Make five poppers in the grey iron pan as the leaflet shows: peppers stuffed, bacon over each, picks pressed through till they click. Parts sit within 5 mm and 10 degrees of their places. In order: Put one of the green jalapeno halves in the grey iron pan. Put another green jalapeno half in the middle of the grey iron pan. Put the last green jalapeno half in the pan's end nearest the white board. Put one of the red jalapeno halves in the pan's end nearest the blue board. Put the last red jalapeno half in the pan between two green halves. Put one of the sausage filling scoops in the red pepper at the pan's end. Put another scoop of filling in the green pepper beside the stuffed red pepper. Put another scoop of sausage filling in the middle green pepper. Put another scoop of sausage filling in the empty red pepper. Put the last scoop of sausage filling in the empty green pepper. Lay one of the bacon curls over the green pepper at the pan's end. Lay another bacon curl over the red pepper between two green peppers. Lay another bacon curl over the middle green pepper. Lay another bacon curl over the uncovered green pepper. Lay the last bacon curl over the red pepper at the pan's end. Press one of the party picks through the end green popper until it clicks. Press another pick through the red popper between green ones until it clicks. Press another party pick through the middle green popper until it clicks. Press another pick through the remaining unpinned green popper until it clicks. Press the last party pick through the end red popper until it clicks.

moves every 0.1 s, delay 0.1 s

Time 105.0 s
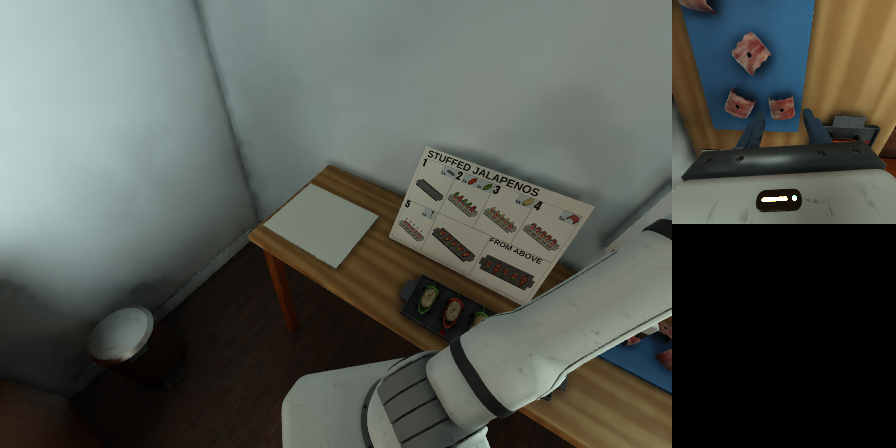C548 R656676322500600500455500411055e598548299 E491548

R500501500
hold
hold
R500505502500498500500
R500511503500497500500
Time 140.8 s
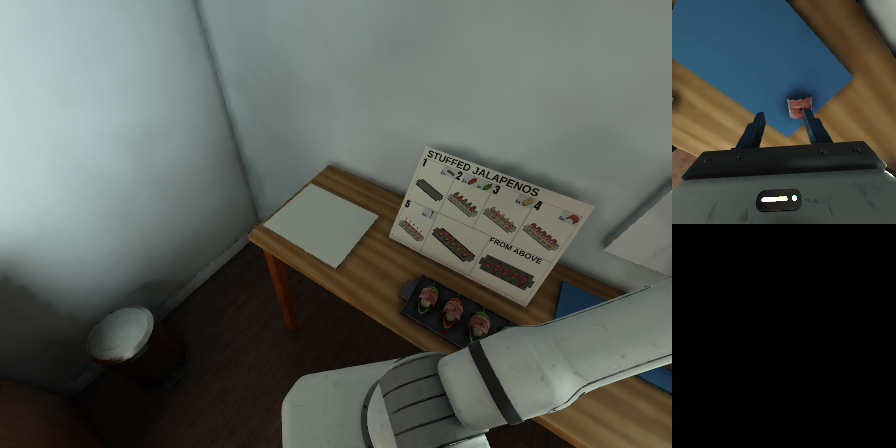C548 R695673307500600500597500523055e616567290 E491548

R514510499
R505510500500499500500
R501506500
hold
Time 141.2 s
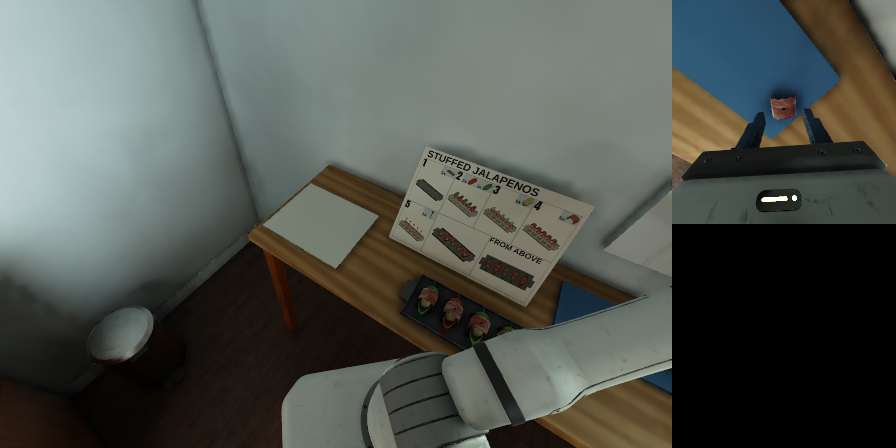C548 R697676307500600500597500525055e619572290 E491548

R500500500500500499500
R500500500
hold
R499501500
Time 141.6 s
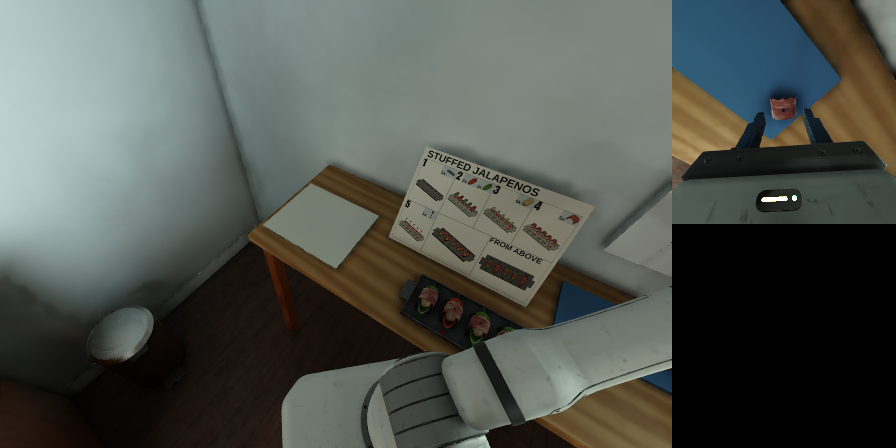C548 R697676307501600500597499525055e618571290 E491548

R500505501500502500500
R500511501500504500500
R501517501500504500500
R501520500
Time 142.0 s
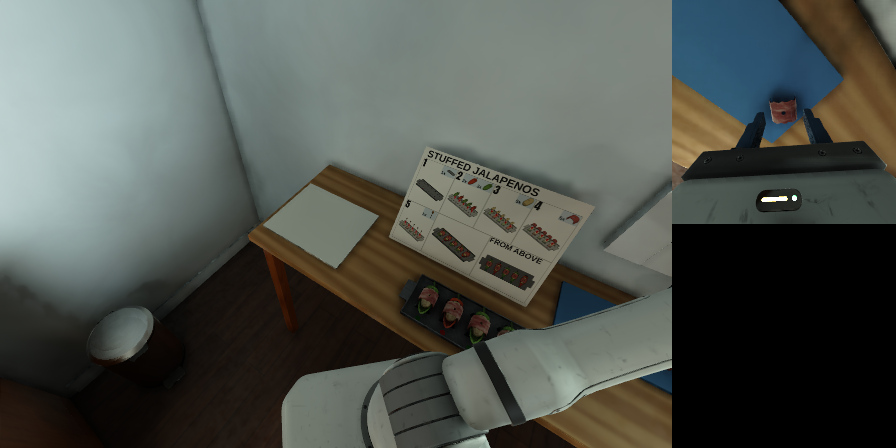C548 R698681307501600500598499521055e619574291 E491548

R501518500500501500500
R500514500
R500508501
R499505501
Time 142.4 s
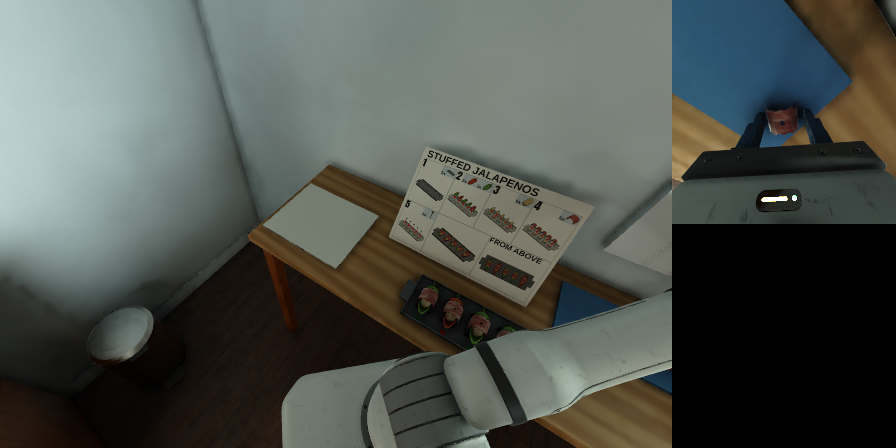C548 R698687307501600500598499520055e621578291 E491548

R500502500
R500501500
R500500500500500500484
hold
hold
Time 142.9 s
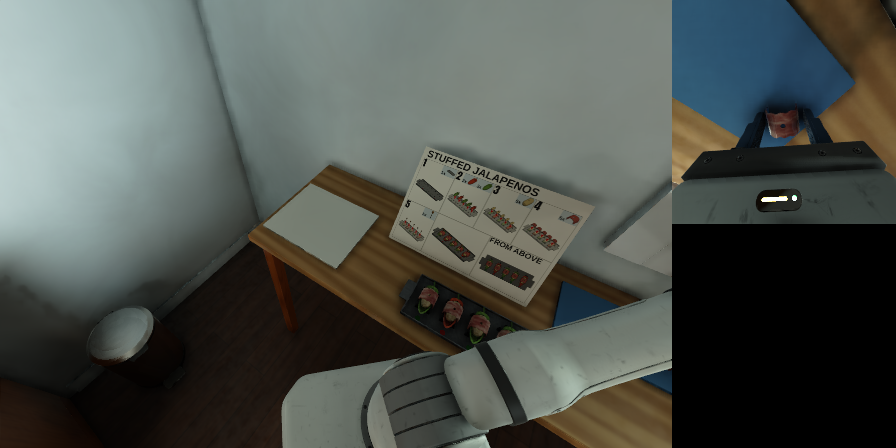C548 R698688308501600500598499520054e621578291 E491548

hold
hold
hold
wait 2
R500493500
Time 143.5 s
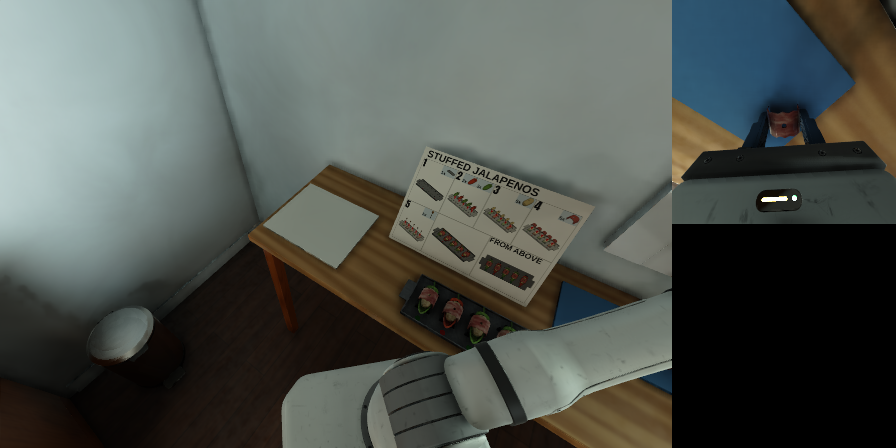C548 R698687308501600500598499520043e621578291 E491548

R499485500
R496471501500501500500
R489462501500503500500
R471465501500509500500
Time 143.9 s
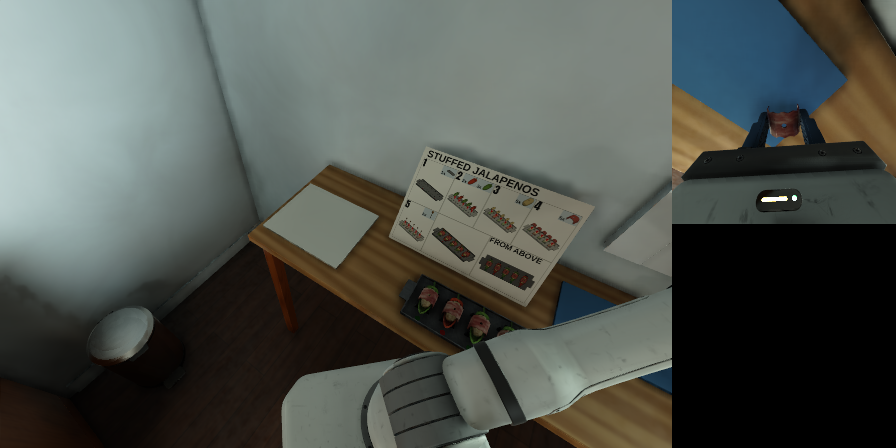C548 R694675308501600500599499517043e617570291 E491548

R451477500500514501500
R437489500500517501500
R433496499500519501500
R432499499500520501500
